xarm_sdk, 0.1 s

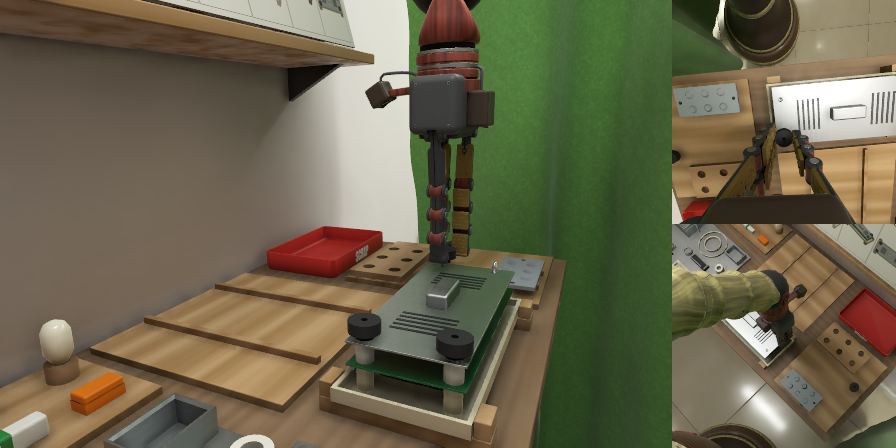R 496 -247 912, -1 0 -100, 66 75 -1, 25. Camera 705 248 1056, -16 -96 -22, -98 18 -3
arm.set_servo_cartesian([495.8, -247.1, 912.0, -179.7, -0.2, 138.9])
arm.set_gripper_position(158)

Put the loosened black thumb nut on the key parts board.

arm.set_servo_cartesian([495.8, -247.7, 916.0, -179.7, -0.3, 136.7])
arm.set_gripper_position(139)
